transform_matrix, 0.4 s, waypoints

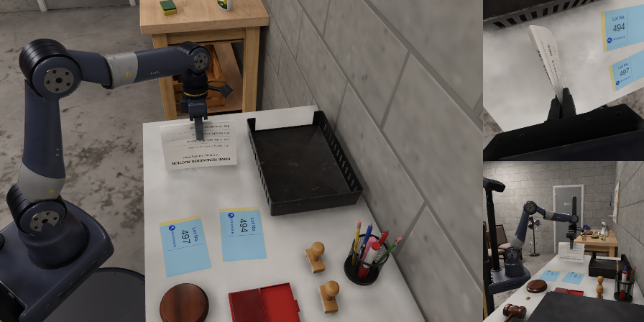R 469 -186 119, -16 -15 -97, -70 -67 22, 2. Camera -148 -743 872, 58 39 -72, 57 -82 1
matrix: 0.691 -0.704 -0.165 0.469 -0.723 -0.674 -0.152 -0.186 -0.004 0.224 -0.975 0.119; gripper: 0.002

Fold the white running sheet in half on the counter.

matrix: 0.690 -0.607 -0.395 0.464 -0.724 -0.579 -0.375 -0.192 -0.001 0.545 -0.839 0.101
